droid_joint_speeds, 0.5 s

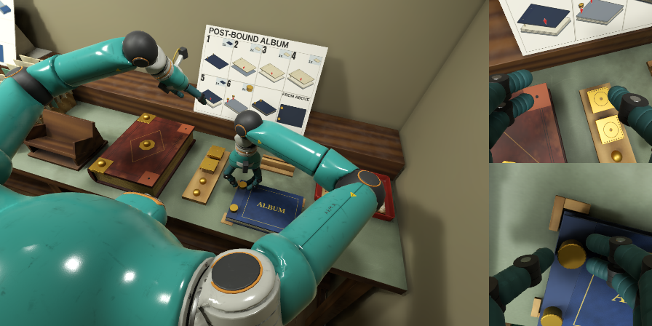R joints 81 53 -65 107 -97 91 -37, 445 -138 45, 0 0 -100, 30 -95 0, 27, tips 0 -23 145, 12 22 147, -12 21 147. L joints 90 50 -48 108 -117 90 -36, 561 70 243, 59 -18 -79, -30 -95 0, 66, tips 0 42 145, 12 -41 147, -12 -41 146. Torso joints 467. Base. Camera -59 -245 676, 68 14 -72, 28 -96 7

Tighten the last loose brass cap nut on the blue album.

[0.05, 0.02, -0.07, 0.00, 0.03, -0.04, -2.05, 0.78, 0.000, 0.000, 0.000, 0.000, 0.000, 0.000, 0.000, 0.000, 0.000, 0.00, 0.00, 0.00, 0.00, 0.00, 0.00, 0.00, 0.48, 0.000, 0.000, 0.000, 0.000, 0.000, 0.000, 0.000, 0.000, 0.000, 0.000, 0.000, 0.000, 0.000]
